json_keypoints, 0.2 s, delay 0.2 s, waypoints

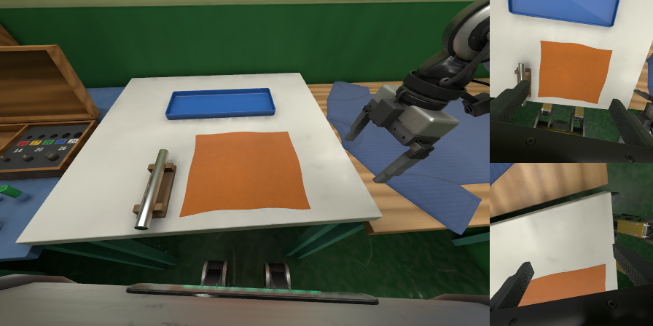R 344 -242 103, -9 12 -99, -99 -9 8, 110. L 464 39 362, 0 0 -100, 0 -100 0, 110. Base. Head 2 53. Camera 114 3 367, 60 2 -80, 4 -100 0
{"right": {"points": [354.1, -256.7, 221.9, 408.1, -236.5, 98.3, 279.0, -247.6, 108.3]}, "left": {"points": [464.2, 38.6, 481.9, 464.1, -26.4, 361.9, 464.2, 103.6, 362.0]}, "base": [0.0, 0.0, 0.000], "head": [0.036, 0.926]}

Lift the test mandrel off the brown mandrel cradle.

{"right": {"points": [352.2, -224.4, 218.2, 415.8, -217.7, 97.7, 286.3, -229.2, 98.8]}, "left": {"points": [464.3, 38.9, 482.4, 464.4, -26.2, 362.4, 464.3, 103.8, 362.4]}, "base": [-0.1, 0.0, 0.000]}
